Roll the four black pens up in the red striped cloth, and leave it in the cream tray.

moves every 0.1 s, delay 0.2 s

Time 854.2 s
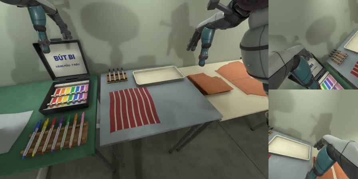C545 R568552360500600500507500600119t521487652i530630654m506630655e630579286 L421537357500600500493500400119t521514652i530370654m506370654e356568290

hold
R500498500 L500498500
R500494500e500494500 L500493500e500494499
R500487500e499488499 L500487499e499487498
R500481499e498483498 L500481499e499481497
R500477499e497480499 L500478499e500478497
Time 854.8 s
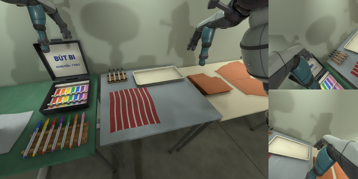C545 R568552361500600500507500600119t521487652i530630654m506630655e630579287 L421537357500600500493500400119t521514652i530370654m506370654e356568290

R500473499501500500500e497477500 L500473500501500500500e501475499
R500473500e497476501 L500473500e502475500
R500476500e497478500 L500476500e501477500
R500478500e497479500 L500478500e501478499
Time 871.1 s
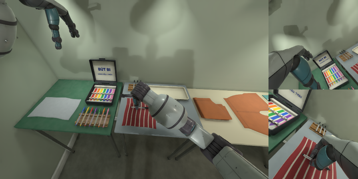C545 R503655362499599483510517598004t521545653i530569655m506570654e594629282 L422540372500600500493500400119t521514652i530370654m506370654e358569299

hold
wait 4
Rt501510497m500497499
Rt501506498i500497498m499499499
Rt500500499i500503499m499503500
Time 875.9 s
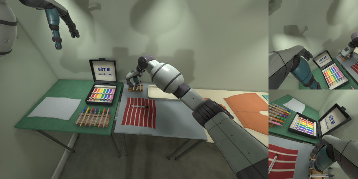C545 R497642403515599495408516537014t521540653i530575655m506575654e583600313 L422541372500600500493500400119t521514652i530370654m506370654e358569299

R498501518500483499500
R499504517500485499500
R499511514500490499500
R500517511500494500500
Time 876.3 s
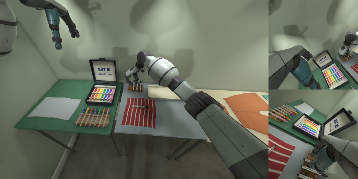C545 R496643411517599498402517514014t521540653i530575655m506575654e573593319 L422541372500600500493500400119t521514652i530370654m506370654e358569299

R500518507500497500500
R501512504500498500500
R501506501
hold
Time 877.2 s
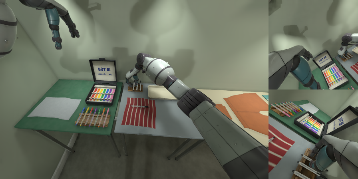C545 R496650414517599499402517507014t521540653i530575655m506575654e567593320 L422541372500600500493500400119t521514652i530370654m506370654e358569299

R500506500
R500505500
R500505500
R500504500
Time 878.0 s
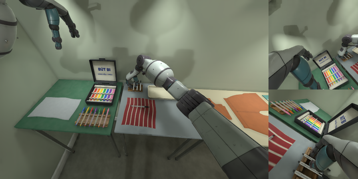C545 R496653414517599499402517507014t521540653i530575655m506575654e566594320 L422541372500600500493500400119t521514652i530370654m506370654e358569299

hold
Rt500502500i500496500m500497500
Rt500504500i500494500m500495500
Ri500494500
Rt500504500i500494499m500495500
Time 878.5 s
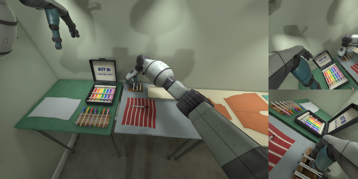C545 R496653414517599499402517507010t521542653i530572655m506573654e566594320 L422541372500600500493500400119t521514652i530370654m506370654e358569299

Rt500499500i500498499m500495500
Rt500501500m499500500
Rt501505498i500497499m500500499
Rt501509498i499495499
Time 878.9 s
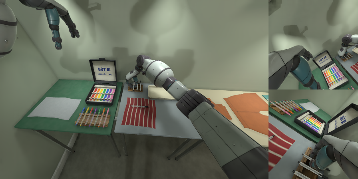C545 R496653414517599499402517507007t521542654i530569654m506569655e566594320 L422541372500600500493500400119t521514652i530370654m506370654e358569299

Rt501511497i499493498m501498499
Rt501509498m500497499
Rm500496499
hold
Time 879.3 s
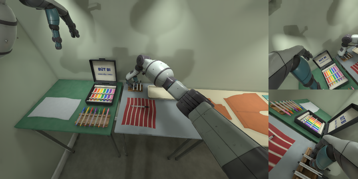C545 R496653414517599499402517507004t521544653i529569655m506570654e566594320 L422541372500600500493500400119t521514652i530370654m506370654e358569299

hold
Rt501509497
hold
hold
R500495500
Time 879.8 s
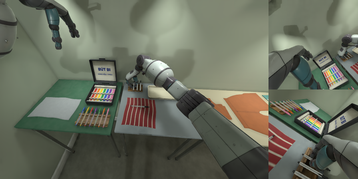C545 R496653414517599499402517507004t521544653i529568655m506569654e566594320 L422541372500600500493500400119t521514652i530370654m506370654e358569299

R500489499500501500500e507495502
R501481495500503500500
R502478490501504500500
R502479483501507500500
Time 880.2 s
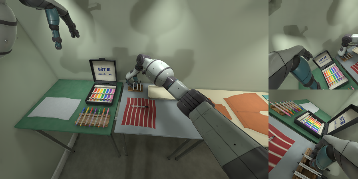C545 R496650414517599499402517508004t521544653i529568655m506569654e569592320 L422540372500600500493500400119t521514652i530370654m506370654e358569299

R501483478501509500500
R501490478500512501500
R501495481500515501500
R502500482500517501500
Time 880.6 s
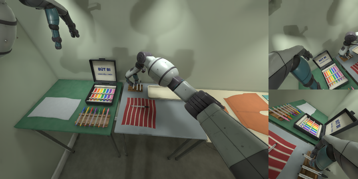C545 R496642407517598499403517519004t521544653i529568655m506569654e579596316 L422540372500600500493500400119t521514652i530370654m506370654e358569299

R501500483500516501500
R502501483500516501500
R503501484500516501500
R503501484500517501500
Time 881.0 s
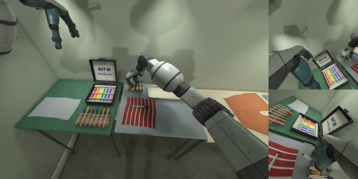C545 R497641399515599496410516541004t521544653i529568655m506569654e587601310 L422540372500600500493500400119t521514652i530370654m506370654e358569299

R502500486500517501500
R502500486500516501500
R502501486500516501500e511508489
R503501486500516501500
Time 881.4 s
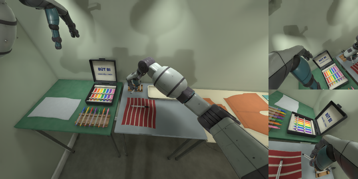C545 R498641393512599492423514562004t521544653i529568655m506569654e592606305 L422540372500600500493500400119t521514652i530370654m506370654e358569299

R503501486500516501500
R503501485500516501500
R503501485500516501500
R504501486500516500500
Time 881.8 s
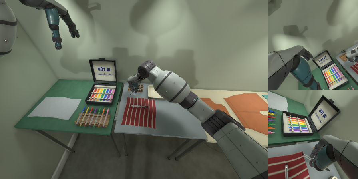C545 R499642387508599490439513578004t521544653i529568655m506569654e596610300 L422540372500600500493500400119t521514652i530370654m506370654e358569299

R504502486499517499500
R504503485499517499500
R504503485499516499500
R505504485498516499500
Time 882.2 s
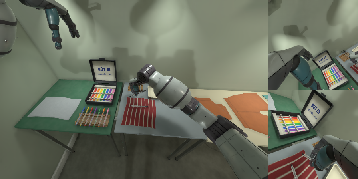C545 R500642381505599488460513590004t521544653i529568655m506569654e597615296 L422540372500600500493500400119t521514652i530370654m506370654e358569299

R505505485498516499500
R505507486499516499500
R505507487499516499500e498508493
R504509488498516499500
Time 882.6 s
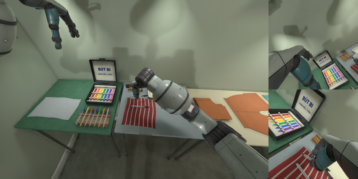C545 R502644374502599485482515597004t521544653i529568655m506569654e596619292 L422540372500600500493500400119t521514652i530370654m506370654e358569299

R503510490498516499500
R502513492499513499500
R501513494499509499500
R500514496499505499500
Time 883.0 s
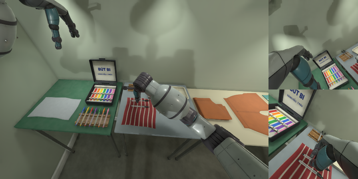C545 R504648370499599483505517598004t521544653i529568655m506569654e594623289 L422540372500600500493500400119t521514652i530370654m506370654e358569299

R499513498
R499509500
hold
hold
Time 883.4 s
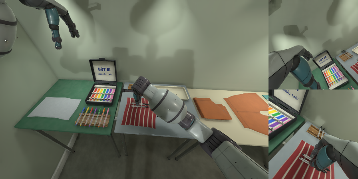C545 R504653368499598482511518598004t521544653i529568655m506569654e593625287 L422540372500600500493500400119t521514652i530370654m506370654e358569299

hold
R500501499t500504499i500497499m500498499
Rt500501500i500499500m500499500
Rt500499500i500501500m500501500
R500500500i500501500
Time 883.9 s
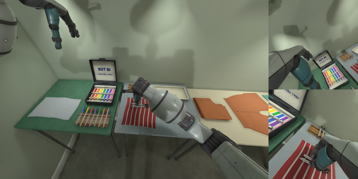C545 R504654368499598482511518598005t521543653i529569655m506569655e593626287 L422540372500600500493500400119t521514652i530370654m506370654e358569299

Rt500499500i500501500m500502500
Ri500502500m500502500
Rt500497500i500503500m500504500
Rt500498500i500505500m500504500
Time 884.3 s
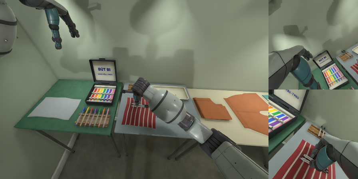C545 R504654368499598482511518598008t521542653i529570655m506571655e593626287 L422540372500600500493500400119t521514652i530370654m506370654e358569299

hold
hold
hold
R500494501
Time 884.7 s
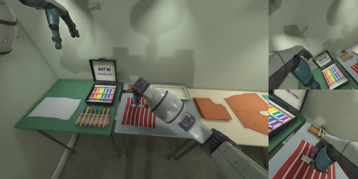C545 R504654368499598482511518598014t521541653i529575655m506575655e593626287 L422540372500600500493500400119t521514652i530370654m506370654e358569299

R500487501
R500482502501497500500
R500483503501494500500e506490508
R501487506501489500500
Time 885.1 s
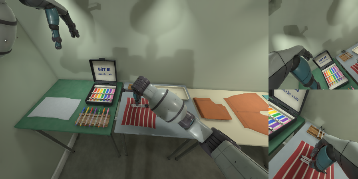C545 R504650368499599483509517598014t521541653i530575655m506575655e593624288 L422540372500600500493500400119t521514652i530370654m506370654e358569299

R500490507501485500500
R500493509501483501500
R500494510500483501500
R500494512501483501500
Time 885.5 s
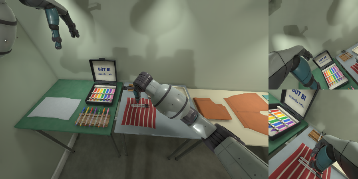C545 R504645371502599485490516598014t521541653i529575655m506575655e597620291 L422540372500600500493500400119t521514652i530370654m506370654e358569299

R499494514501483501500
R499496514501483501500
R499497514501483501500
R499498514501483501500
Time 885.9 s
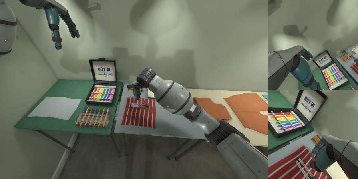C545 R504643377506599486466515593014t521541653i529575655m506575655e599615294 L422540372500600500493500400119t521514652i530370654m506370654e358569299

R499499515501483501500
R499498516501483501500
R499498516501483501500
R499499516501483501500e500487510
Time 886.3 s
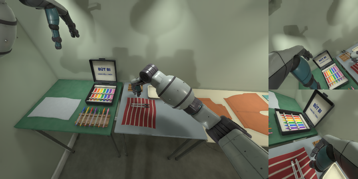C545 R503642383508599489444513582014t521541653i529575655m506575655e599611297 L422540372500600500493500400119t521514652i530370654m506370654e358569299

R500499516500483500500
R500500517499483500500
R499500520499483500500
R499500521500483499500
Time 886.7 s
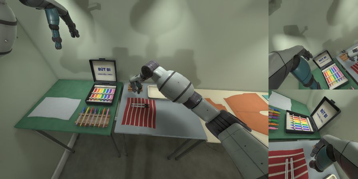C545 R503642390511599492426514566014t521541653i529575655m506575655e598606302 L422540372500600500493500400119t521514652i530370654m506370654e358569299

R499499522500483499500
R500500521500483499500
R499500521500483499500
R499500521500483499500
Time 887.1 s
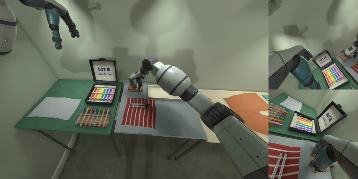C545 R503642399514599494412515545014t521541653i529575655m506575655e592601309 L422540372500600500493500400119t521514652i530370654m506370654e358569299

R499501521499483499500
R500501520500483499500
R500503518500483499500
R500508516500487499500
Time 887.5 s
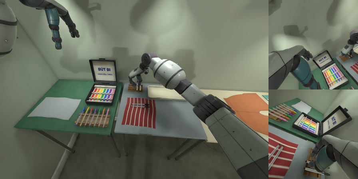C545 R503642407516599497404516522014t521541653i529575655m506575655e583595315 L422540372500600500493500400119t521514652i530370654m506370654e358569299

R501515513500492499500
R501517509500496499500
R501514506
R500508503
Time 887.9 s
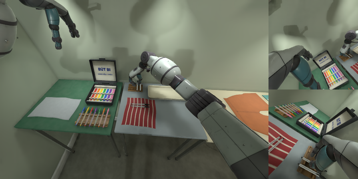C545 R503647413517599499402517508014t521541653i529575655m506575655e575592319 L422541372500600500493500400119t521514652i530370654m506370654e358569299

R500503500500500500500
hold
hold
hold
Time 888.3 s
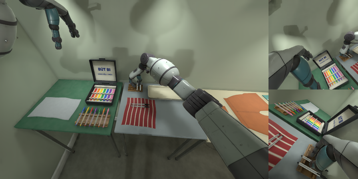C545 R503649414517598499402517508014t521541653i529575655m506575655e573592319 L422540372500600500493500400119t521514652i530370654m506370654e358569299

R500502500
R500505500
R500506500
R500506500
R500505501
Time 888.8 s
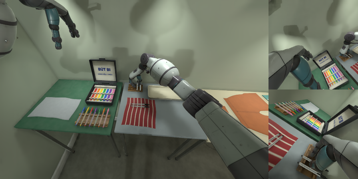C545 R503651414517598499402517508014t521541653i529575655m506575655e573593319 L422540372500600500493500400119t521514652i530370654m506370654e358569299

R500505500
R500503500
hold
hold
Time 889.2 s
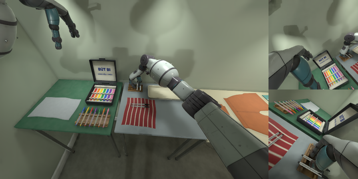C545 R503653414517598499402517508014t521541653i529575655m506575655e573594319 L422540372500600500493500400119t521514652i530370654m506370654e358569299

Rt500502500i500497500m500498500
Rt500505500i500494500m500495500
Rt500505500m500495500
Rt500505500i500494500m500494500
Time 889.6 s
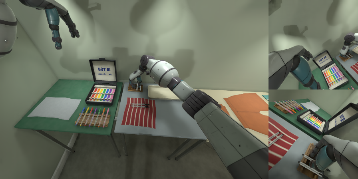C545 R503653414517598499402517508010t521542653i529573655m506573655e573594319 L422540372500600500493500400119t521514652i530370654m506370654e358569299

Rt501500500i500498500m500497500
Rt501504499i500497499m500499499
Rt501508497i500495497m500499498
Rt501511496i500494497m500498498
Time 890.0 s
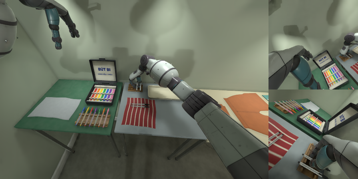C545 R503653414517598499402517508006t521543654i530569655m506569655e573594319 L422540372500600500493500400119t521514652i530370654m506370654e358569299

Rt501510497
Ri500494498
Rm501497499
hold
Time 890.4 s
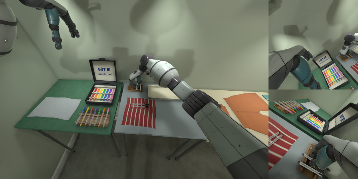C545 R503653414517598499402517508004t521545653i530569654m505570654e573594319 L422540372500600500493500400119t521514652i530370654m506370654e358569299

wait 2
R500495500
R500490499
R500482495501502500500
R500478490501504500500e519498497
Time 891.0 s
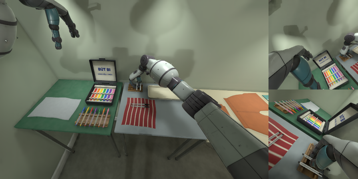C545 R503652414517598499402517508004t521545653i530569654m506570654e573593319 L422541372500600500493500400119t521514652i530370654m506370654e358569299

R501477483501507500500
R500481479501509500500
R500490478501512501500
R500496481501515502500
